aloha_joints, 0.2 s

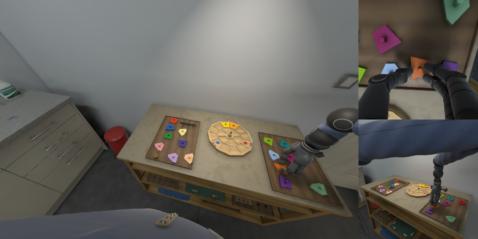R joints 109 62 -127 118 -68 -1 -43, 620 -427 44, 0 0 -100, -100 -10 0, 23, tips 0 -24 176, 15 22 178, -15 22 178. Torso joints 707. Base. Camera 132 21 705, 67 25 -70, 35 -94 -1
[1.904, 1.080, -2.220, 2.053, -1.189, -0.023, -0.750, 0.15, 0.000, -0.024, 0.176, 0.015, 0.022, 0.178, -0.015, 0.022, 0.178, 0.707, 0.000, 0.000, 0.000]

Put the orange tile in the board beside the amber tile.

[1.867, 1.091, -2.177, 2.050, -1.207, -0.035, -0.756, 0.15, 0.000, -0.023, 0.177, 0.015, 0.023, 0.178, -0.015, 0.022, 0.178, 0.704, 0.000, 0.000, 0.000]
